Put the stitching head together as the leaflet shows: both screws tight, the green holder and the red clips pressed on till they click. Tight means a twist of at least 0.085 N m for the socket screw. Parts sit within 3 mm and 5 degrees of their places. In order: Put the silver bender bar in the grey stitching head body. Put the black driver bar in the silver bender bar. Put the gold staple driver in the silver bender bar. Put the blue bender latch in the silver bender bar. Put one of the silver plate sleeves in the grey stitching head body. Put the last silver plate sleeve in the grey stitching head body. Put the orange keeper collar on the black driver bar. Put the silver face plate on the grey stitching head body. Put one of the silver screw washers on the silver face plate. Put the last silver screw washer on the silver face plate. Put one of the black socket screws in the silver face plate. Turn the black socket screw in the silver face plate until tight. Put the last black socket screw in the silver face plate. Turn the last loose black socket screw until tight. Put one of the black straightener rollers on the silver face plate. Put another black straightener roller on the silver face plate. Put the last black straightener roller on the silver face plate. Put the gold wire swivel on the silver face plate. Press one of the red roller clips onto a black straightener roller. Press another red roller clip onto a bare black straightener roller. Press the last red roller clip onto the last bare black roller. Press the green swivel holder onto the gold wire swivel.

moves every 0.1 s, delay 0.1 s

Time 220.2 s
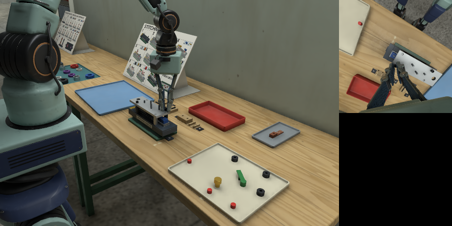C526 R496606477500600499401500517008e442471456

hold
hold
R501500500500515500500
R501500500500528500500
R501501500500520499500
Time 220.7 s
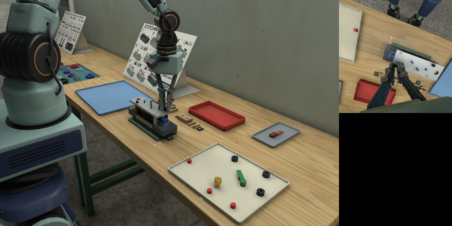C526 R496606477499600500408500540008e441472457

R501501500500507499500
hold
hold
R501501500500515500500
R501501500500528500500
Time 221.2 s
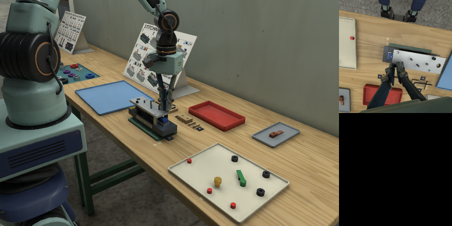C526 R496606477500600500412500548007e440472458

R501501500500521500500
hold
hold
R501501500499516499500
R501501499499529499500
